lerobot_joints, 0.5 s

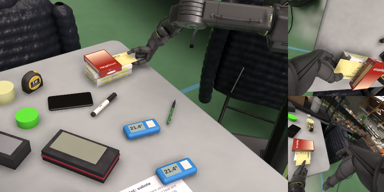R joints 117 26 -101 96 -101 76 -107, 566 -49 301, 0 0 -100, 100 0 0, 81, tips 13 -10 103, 18 89 104, 3 89 105, -11 90 102, -24 88 86. L joints 92 1 -128 84 49 -71 -56, 600 35 48, 93 34 -13, 13 5 99, 24, tips 13 -21 105, 20 -58 105, 5 -58 105, -8 -34 56, -18 -33 50. Torso joints 629. Camera 378 1234 817, 10 -78 -62, -98 -17 6
{"right_j1.pos": 116.7, "right_j2.pos": 26.2, "right_j3.pos": -101.1, "right_j4.pos": 96.4, "right_j5.pos": -101.4, "right_j6.pos": 75.7, "right_j7.pos": -107.4, "right_grip.pos": 100, "right_thumb_x.pos": 12.5, "right_thumb_y.pos": -10.3, "right_thumb_z.pos": 103.3, "right_index_x.pos": 17.8, "right_index_y.pos": 89.0, "right_index_z.pos": 104.3, "right_middle_x.pos": 3.3, "right_middle_y.pos": 89.5, "right_middle_z.pos": 105.3, "right_ring_x.pos": -10.6, "right_ring_y.pos": 89.9, "right_ring_z.pos": 102.2, "right_little_x.pos": -23.7, "right_little_y.pos": 87.8, "right_little_z.pos": 85.8, "left_j1.pos": 92.0, "left_j2.pos": 1.2, "left_j3.pos": -127.5, "left_j4.pos": 83.6, "left_j5.pos": 49.3, "left_j6.pos": -70.7, "left_j7.pos": -56.4, "left_grip.pos": 30, "left_thumb_x.pos": 12.7, "left_thumb_y.pos": -21.3, "left_thumb_z.pos": 104.6, "left_index_x.pos": 19.8, "left_index_y.pos": -57.9, "left_index_z.pos": 105.1, "left_middle_x.pos": 5.2, "left_middle_y.pos": -57.8, "left_middle_z.pos": 105.2, "left_ring_x.pos": -8.5, "left_ring_y.pos": -33.7, "left_ring_z.pos": 55.8, "left_little_x.pos": -18.2, "left_little_y.pos": -33.1, "left_little_z.pos": 50.5, "t1.pos": 629.3}

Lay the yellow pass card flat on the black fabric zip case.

{"right_j1.pos": 116.7, "right_j2.pos": 26.2, "right_j3.pos": -101.1, "right_j4.pos": 96.4, "right_j5.pos": -101.4, "right_j6.pos": 75.7, "right_j7.pos": -107.4, "right_grip.pos": 100, "right_thumb_x.pos": 12.5, "right_thumb_y.pos": -10.3, "right_thumb_z.pos": 103.3, "right_index_x.pos": 17.8, "right_index_y.pos": 89.0, "right_index_z.pos": 104.3, "right_middle_x.pos": 3.3, "right_middle_y.pos": 89.5, "right_middle_z.pos": 105.3, "right_ring_x.pos": -10.6, "right_ring_y.pos": 89.9, "right_ring_z.pos": 102.2, "right_little_x.pos": -23.7, "right_little_y.pos": 87.8, "right_little_z.pos": 85.8, "left_j1.pos": 92.1, "left_j2.pos": 1.2, "left_j3.pos": -127.5, "left_j4.pos": 83.7, "left_j5.pos": 49.3, "left_j6.pos": -70.8, "left_j7.pos": -56.4, "left_grip.pos": 13, "left_thumb_x.pos": 12.8, "left_thumb_y.pos": -29.1, "left_thumb_z.pos": 104.7, "left_index_x.pos": 19.8, "left_index_y.pos": -50.7, "left_index_z.pos": 105.2, "left_middle_x.pos": 5.2, "left_middle_y.pos": -50.5, "left_middle_z.pos": 105.3, "left_ring_x.pos": -8.6, "left_ring_y.pos": -33.1, "left_ring_z.pos": 55.3, "left_little_x.pos": -18.1, "left_little_y.pos": -33.2, "left_little_z.pos": 50.4, "t1.pos": 629.3}
